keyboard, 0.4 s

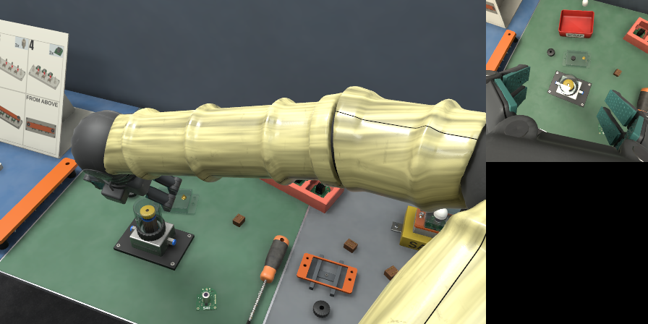R -189 598 578, -4 86 51, 95 20 -25, 112. Camera 1613, -1 68 73, 100 1 0

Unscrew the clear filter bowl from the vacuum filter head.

> d1 f8 w4 k7 e39 j20
